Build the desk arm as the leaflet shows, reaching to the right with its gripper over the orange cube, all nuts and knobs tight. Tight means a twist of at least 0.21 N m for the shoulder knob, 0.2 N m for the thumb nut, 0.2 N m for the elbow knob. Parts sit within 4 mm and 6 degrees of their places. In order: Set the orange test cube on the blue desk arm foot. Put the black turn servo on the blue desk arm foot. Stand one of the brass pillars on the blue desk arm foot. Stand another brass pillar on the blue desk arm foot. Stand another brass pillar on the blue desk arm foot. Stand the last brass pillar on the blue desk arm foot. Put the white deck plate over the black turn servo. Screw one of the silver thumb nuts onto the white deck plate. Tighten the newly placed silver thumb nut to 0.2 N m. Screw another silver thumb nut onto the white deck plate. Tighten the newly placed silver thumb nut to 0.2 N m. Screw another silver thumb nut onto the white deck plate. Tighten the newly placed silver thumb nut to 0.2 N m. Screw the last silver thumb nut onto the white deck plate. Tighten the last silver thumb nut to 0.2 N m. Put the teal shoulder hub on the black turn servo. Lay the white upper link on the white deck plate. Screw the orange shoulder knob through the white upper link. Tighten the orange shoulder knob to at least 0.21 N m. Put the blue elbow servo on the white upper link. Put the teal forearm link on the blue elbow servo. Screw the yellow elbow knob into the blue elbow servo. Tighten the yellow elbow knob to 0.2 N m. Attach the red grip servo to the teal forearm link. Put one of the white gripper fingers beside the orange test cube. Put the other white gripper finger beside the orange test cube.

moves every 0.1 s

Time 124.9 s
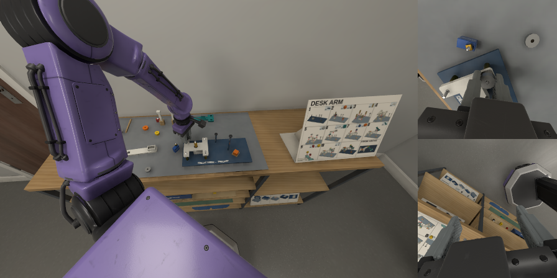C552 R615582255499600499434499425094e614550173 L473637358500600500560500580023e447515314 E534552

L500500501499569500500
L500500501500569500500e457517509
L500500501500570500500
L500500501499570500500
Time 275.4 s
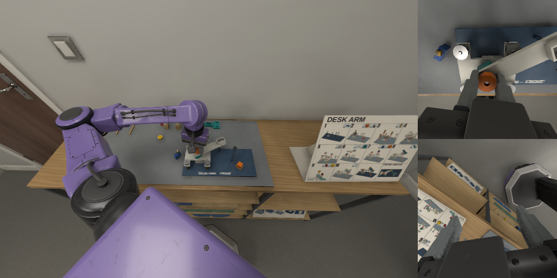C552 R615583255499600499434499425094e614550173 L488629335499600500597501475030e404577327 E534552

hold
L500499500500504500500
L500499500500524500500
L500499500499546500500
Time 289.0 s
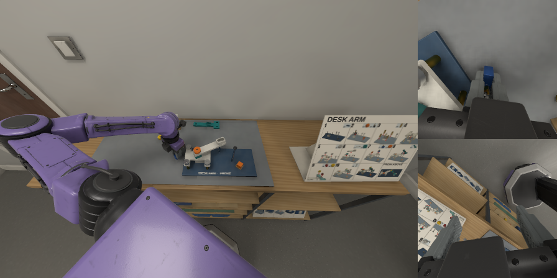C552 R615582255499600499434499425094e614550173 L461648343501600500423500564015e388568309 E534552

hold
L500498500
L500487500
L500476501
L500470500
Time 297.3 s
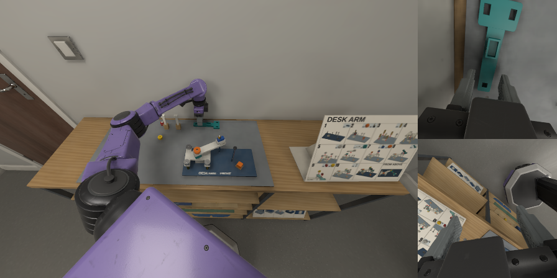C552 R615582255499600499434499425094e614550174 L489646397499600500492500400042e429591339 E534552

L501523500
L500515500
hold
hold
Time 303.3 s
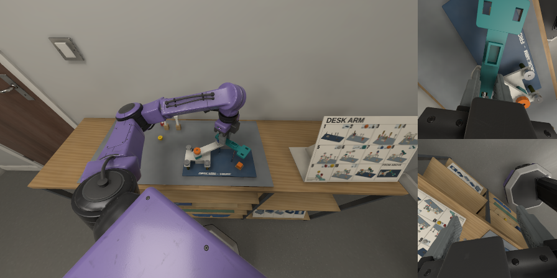C552 R615583255499600499434499425094e614551173 L516621342499600501434500425025e435585342 E534552

hold
hold
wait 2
L500502500
L500505500
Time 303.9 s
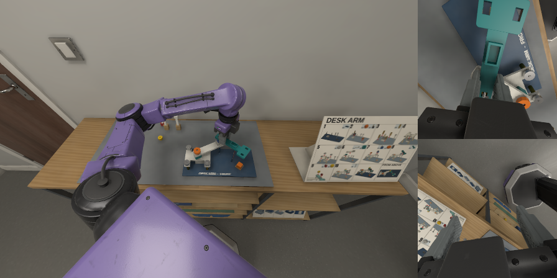C552 R615583255499600499434499425094e614551173 L516621342500600501434500425025e435585342 E534552

hold
L500503500500500500514
L500500500500501500512
hold
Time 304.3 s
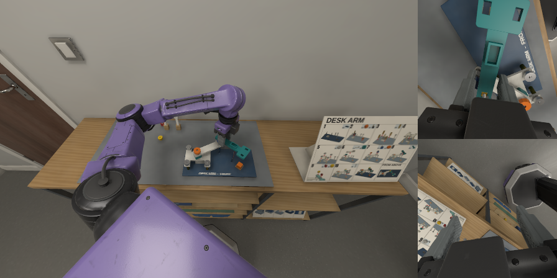C552 R615583255499600499434499425094e614551173 L516622342500600501434500425038e435585342 E534552

L500500500
L499498500
L498486500500499500500e500494501
L493473502500497500504e496487501
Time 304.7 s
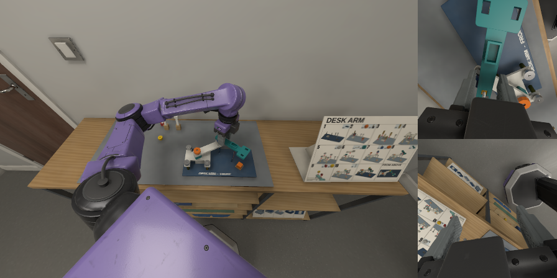C552 R615583255499600499434499425094e614551173 L516620342500600501434500425039e435585342 E534552

L479468507500493500500
L461473513500488500500
L446487517500483500500
L438499520500480500500e443493476
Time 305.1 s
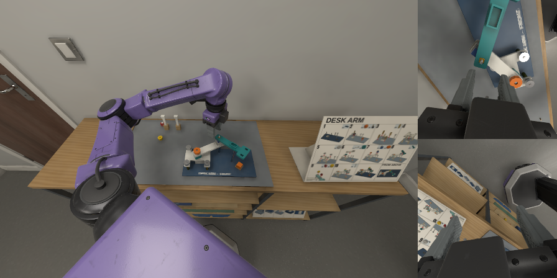C552 R615584255499600499434499425094e614551173 L503612347500600501446501416041e425579340 E534552

L435507521500479500500e442496470
L434511522500479501500e445494466
L434511522499479501500e449490463
L434511522499479501500
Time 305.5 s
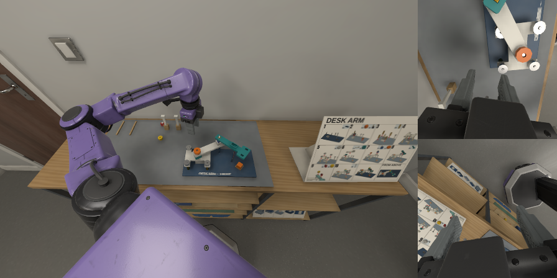C552 R615584255499600499434499425094e614551173 L481615355500600500469500405041e405576329 E534552

L434511522500479501500
L434511522500479501500
L434509522500479500500
L435509522500480500500
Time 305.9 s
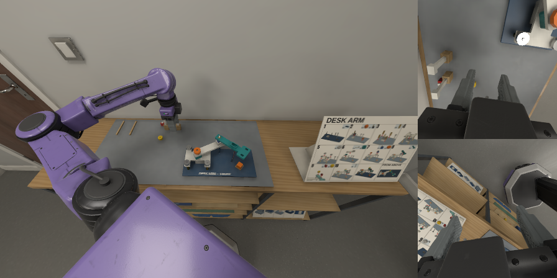C552 R615583255499600499434499425094e615551173 L458619363500600500494500400041e392571315 E534552

L435510522500480500500
L437513521500481501500
L447523518500483501500e490490480
L460534514501487501500e495494489
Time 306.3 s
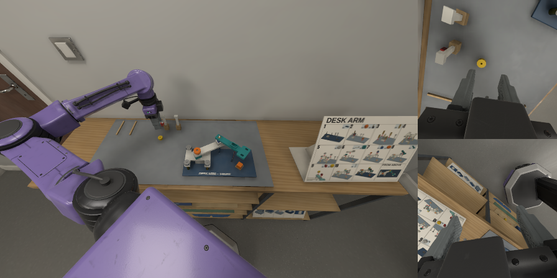C552 R615583255499600499434499425094e615551173 L438625370500600500516500401041e386568306 E534552

L477545508
L490549504501497500500
L498544501500499500500
L501534500
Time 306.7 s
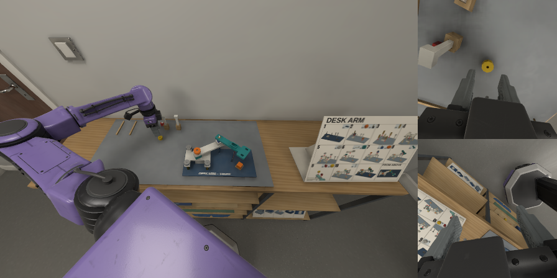C552 R615583255499600499434499425094e614551173 L434639372499600500521500402041e386568305 E534552

L501520500
hold
hold
hold
hold
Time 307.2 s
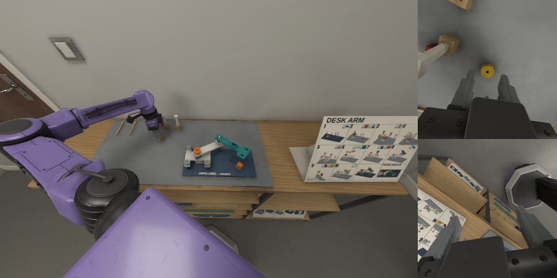C552 R615583255499600499434499425094e614551173 L434644372499600500521500402041e386569306 E534552

hold
L501510500
L502520500
L501527500
L501524501
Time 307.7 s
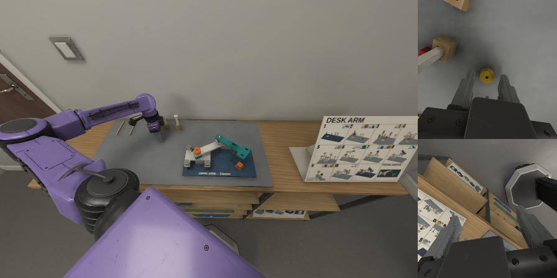C552 R615583255499600499434499425094e614551173 L434649372499600500521500402041e387570308 E534552

L499515501
L500507500
hold
hold
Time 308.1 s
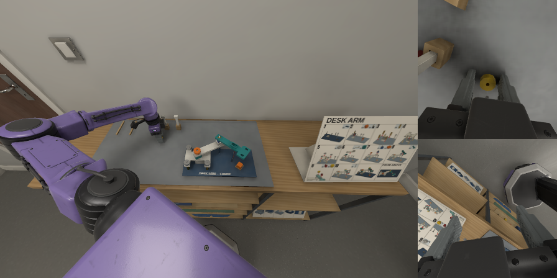C552 R615583255499600499434499425094e614551173 L434653372499600500521500402041e388570309 E534552

hold
L500499500500500500460
hold
hold
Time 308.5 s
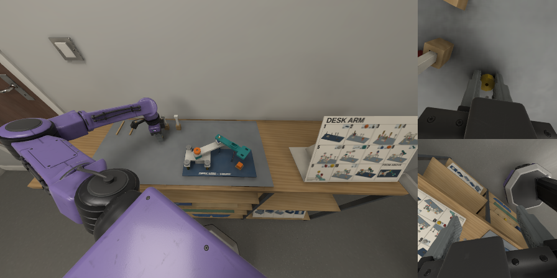C552 R615583255499600499434499425094e614551173 L434653372499600500521500402023e388570308 E534552

hold
L500494500
L500482500
L500473500
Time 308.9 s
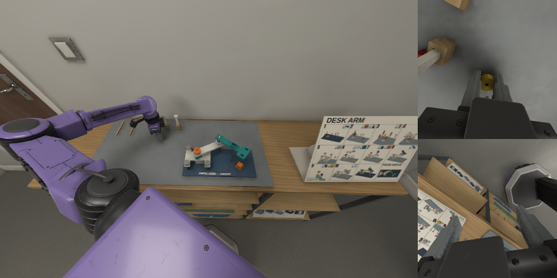C552 R615583255499600499434499425094e614551173 L434650372499600500521500402023e387570308 E534552

L500471500
L500478500
hold
L500496500
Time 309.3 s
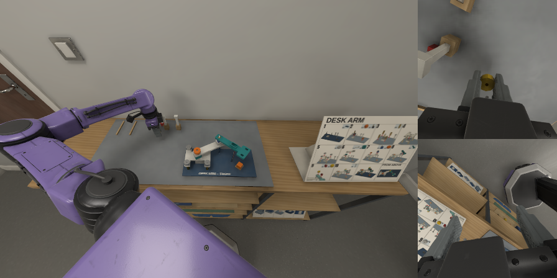C552 R615583255499600499434499425094e614551173 L434643372499600500521500402023e386569306 E534552

hold
hold
hold
L514494496500491500500
L529488491500481500500
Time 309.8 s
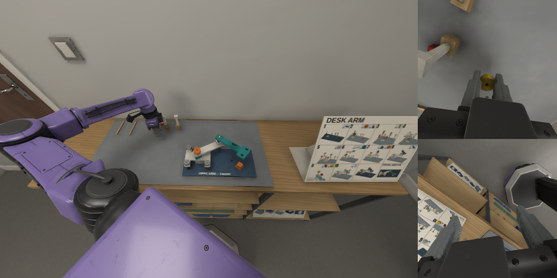C552 R615583255499600499434499425094e615551173 L435642372499600500523500403023e387569306 E534552

L545481486500471500500
L552477484500466500500
L555476482500463500500
L556476482500461500500
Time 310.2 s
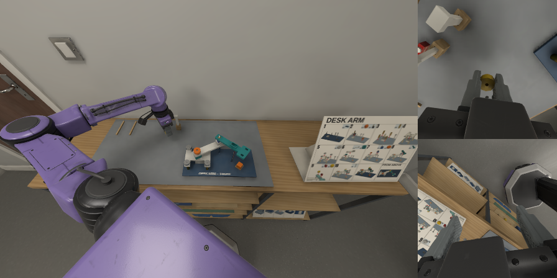C552 R615583255499600499434499425094e614551173 L449636367499600500553501415023e389571311 E534552

L556476482500461500500
L557475482500461500500
L558475482500461499500
L558475482500461499500
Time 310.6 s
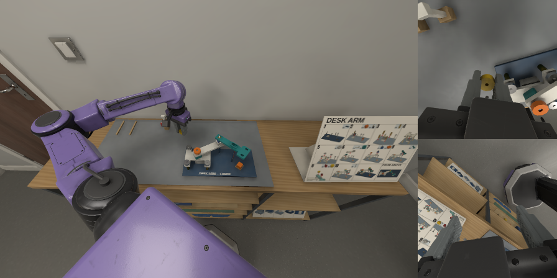C552 R615583255499600499434499425094e614551173 L472626360499600500588501453023e397574321 E534552

L558474483500461499500e538513534
L558474483499461500500e542509535
L558475482499460500500e545505533
L557474482500461500500
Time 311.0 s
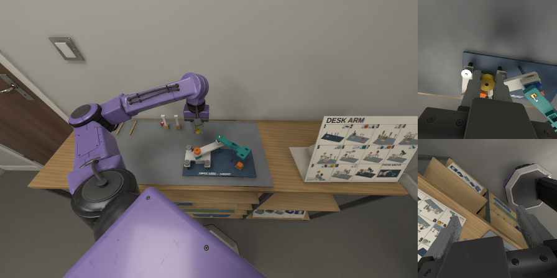C552 R615583255499600499434499425094e615551173 L492618354499600499600501498023e412577333 E534552

L555475483500462500500
L550478484500466499500
L538490488500473499500
L525503492500482499500
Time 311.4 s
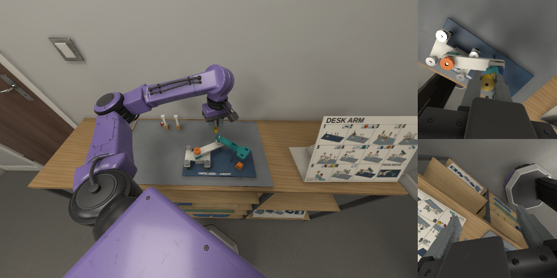C552 R615584255499600499434499425094e614551173 L509610349500600499592501538023e427573340 E534552

L512511497
L504513499
L500509500
hold
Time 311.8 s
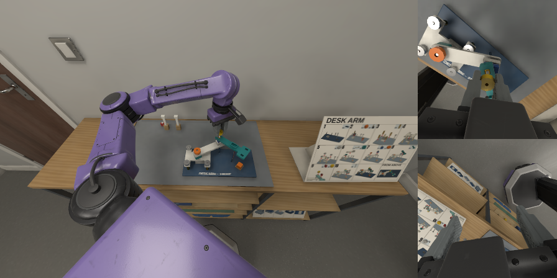C552 R615584255499600499434499425094e615551173 L512614348500600499589500545023e429574341 E534552

hold
hold
L500503500
L501506500
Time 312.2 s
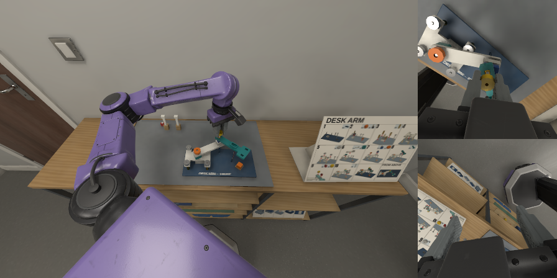C552 R615584255499600499434499425094e614551173 L512615348500600499589500545023e429574341 E534552

L501509500
L501509500
L500507500
hold
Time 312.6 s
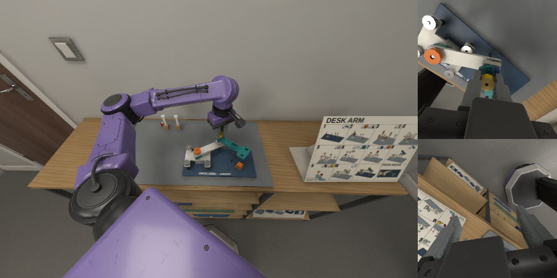C552 R615584255499600499434499425094e614551173 L513618348500600499589500545023e429575341 E534552

hold
hold
L500503501
L500506501501503500500
L500506501500523500500
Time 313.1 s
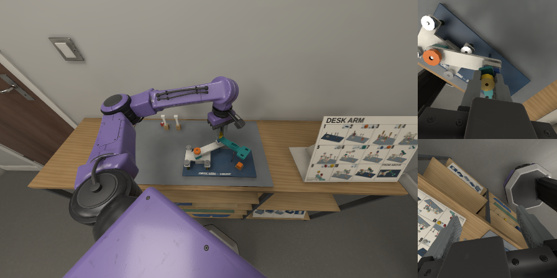C552 R615584255499600499434499425094e614551173 L513618348500600499589500545023e429576341 E534552

L500503500500546500500
L500501500500563500500e502512500
L500501500500569500500
L500501500500571500500e504516500
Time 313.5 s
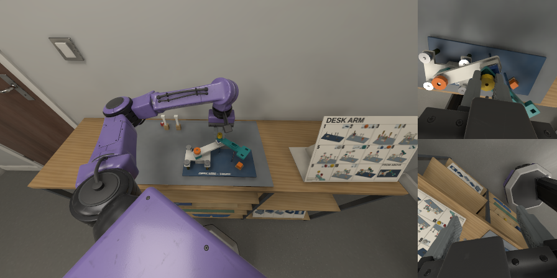C552 R615584255499600499434499425094e614551173 L513619348500600499600500494023e429579341 E534552

L499501500500571500500e503518499
L499501500500571500500
L499501500500571501500e505517499
L499501500500571501500
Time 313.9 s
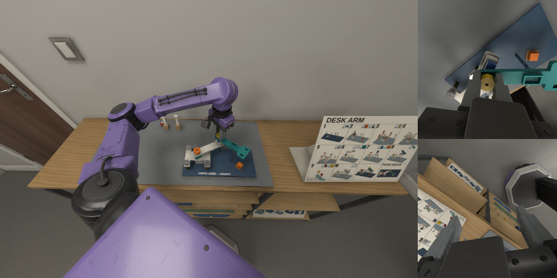C552 R615583255499600499434499425094e614551173 L512619347500600500561500421023e430584341 E534552

L499501500500570501500e504506500
L499501500500570500500
L499501500500570500500e499499500
L499501500501571500500
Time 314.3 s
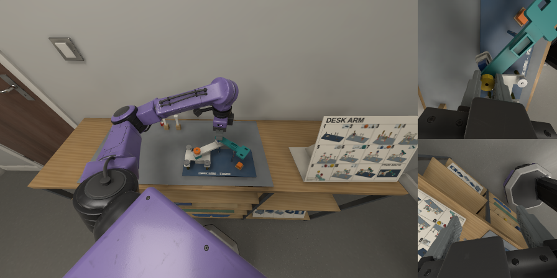C552 R615584255499600499434499425094e614551173 L512619347500600500471500404023e431587341 E534552

L499501500501571501500e499499500
L499501500501570501500e499499500
L500500500500570501500e500496501
L500500501500570500500
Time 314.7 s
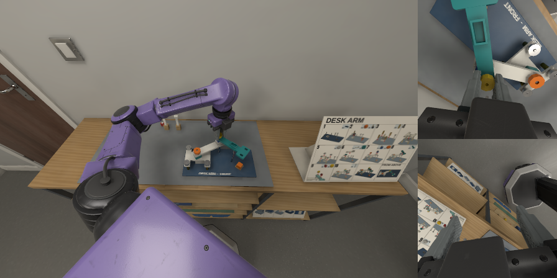C552 R615584255499600499434499425094e614551173 L511619347500600501409500459023e431586341 E534552

L500500501500571500500e500500500
L500501501500571500500e499499500
L500500501501571500500
L500500501500570500500e499500500
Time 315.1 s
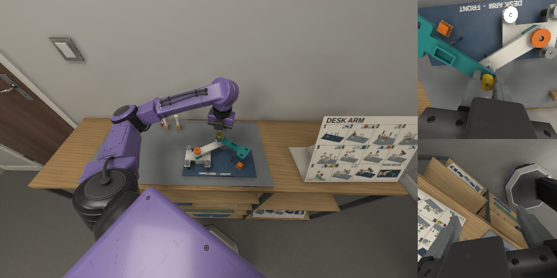C552 R615583255499600499434499425094e615551173 L511619348500600500405500532023e431586341 E534552

L500500500500570500500e499499500
L501500500500570499500
L501500500500571499500e501501500
L501500500500571499500e501500500
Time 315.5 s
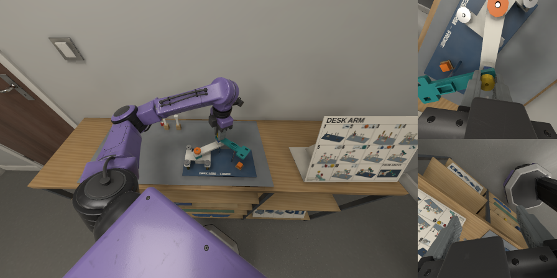C552 R615583255499600499434499425094e615551173 L511619348501600500471500596023e432586341 E534552

L501500500500567500500
L500500500500547500500
hold
hold
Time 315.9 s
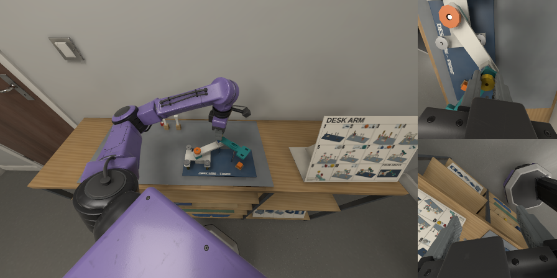C552 R615583255499600499434499425094e614551173 L512619348500600500532500595023e432587340 E534552

hold
hold
L500500500500500500515
L501500500500500500512
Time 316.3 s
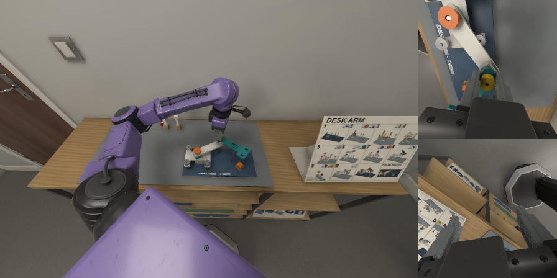C552 R615583255499600499434499425094e614551173 L512619348500600500532500595026e432587341 E534552

hold
L500500500
L500500500500487500500
L499500500500465500500
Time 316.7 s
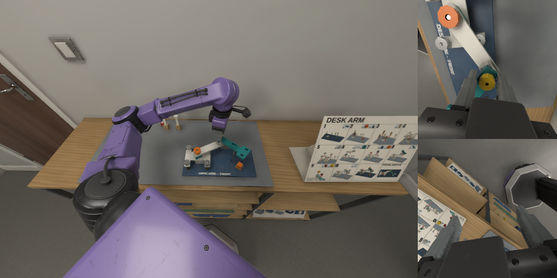C552 R615583255499600499434499425094e614551173 L512619348500600500530500596035e432587341 E534552

L500500500500444500500e496487501
L500500500500433499500
L500500500500429499500
L499500500500429500500e495486500
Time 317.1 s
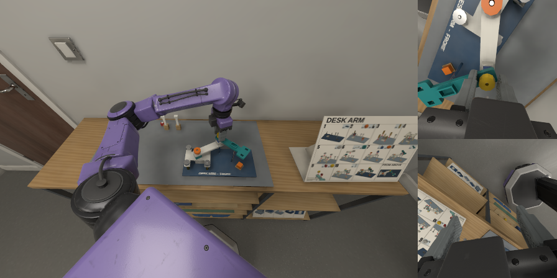C552 R615583255499600499434499425094e614551173 L511619348501600500459500591035e430581341 E534552

L500499500500429500500
L500499500500429500500
L500500500500429500500e497485500
L500500500500429500500
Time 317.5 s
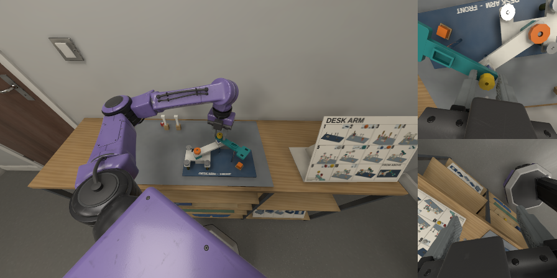C552 R615584255499600499434499425094e614551173 L511619348501600501404500528035e429576341 E534552

L500500500500429500500e499489500
L500499500500429500500
L500500500500429500500e498488499
L500500500500429500500
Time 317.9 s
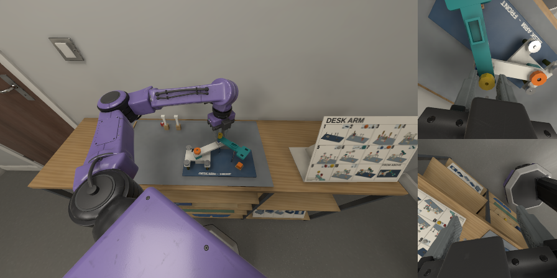C552 R615584255499600499434499425094e614551173 L511619347500600501416500446035e428572341 E534552

L500500500500429500500e498489499
L500499500500429500500
L500500500500429500500e499489499
L500500500500429500500
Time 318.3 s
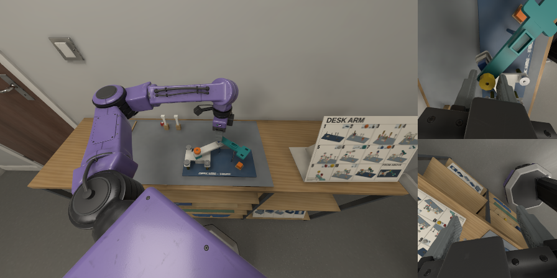C552 R615583255499600499434499425094e614551173 L512619347499600501475501403035e428567340 E534552

L500500500500429500500e500490499
L500499500500429500500
L499499500500429500500e501491499
L499499500500429500500
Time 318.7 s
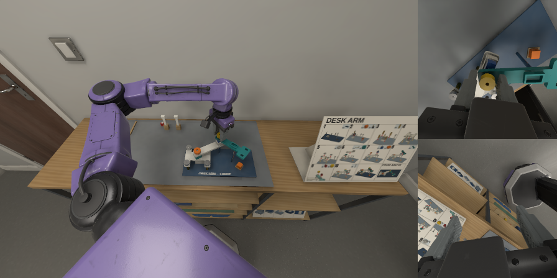C552 R615584255499600499434499425094e614551173 L512619347499600500565501424035e428563340 E534552

L500500500500442499500
L500500500500464499500
L500500499500485500465
hold
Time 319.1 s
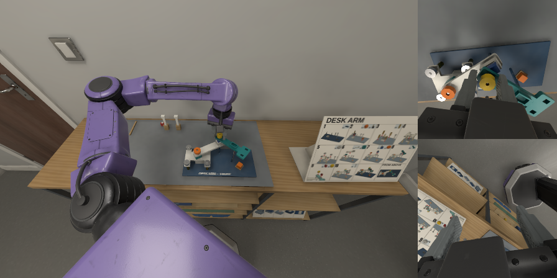C552 R615584255499600499434499425094e614551173 L513619347500600500595500468033e428560339 E534552

hold
hold
L500500500500514500500
L500500500500536500500e498508501
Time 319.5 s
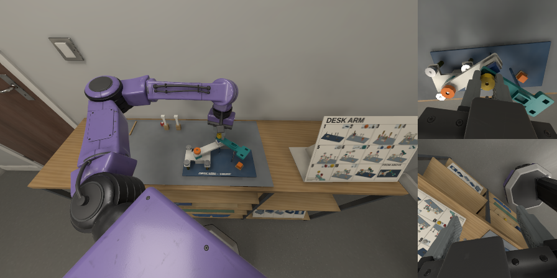C552 R615583255499600499434499425094e614551173 L513619347499600500595501468023e428560339 E534552

L500500500500557500500
L500500500499568500500e499514502
L500500500500571500500
L500500500500571500500e501514502
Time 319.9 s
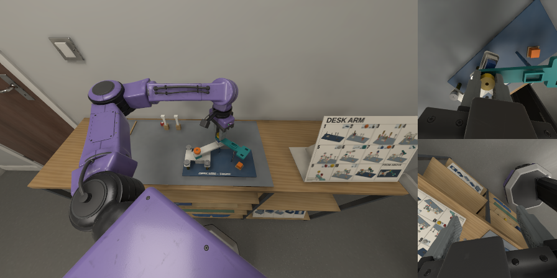C552 R615583255499600499434499425094e614551173 L512619347499600500546500411023e428564340 E534552

L500500500500571500500
L500500500500571500500e502515502
L500500500500571500500
L500500500500571500500
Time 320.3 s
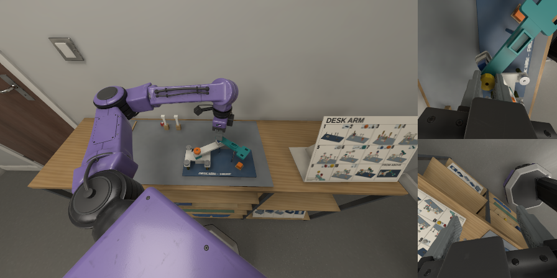C552 R615584255499600499434499425094e614551173 L512619347499600500463500407023e428569341 E534552

L499500500500571500500e501513501
L499500500500571500500
L499500500500571500500
Re500500500 L500500500501571500500e502513501
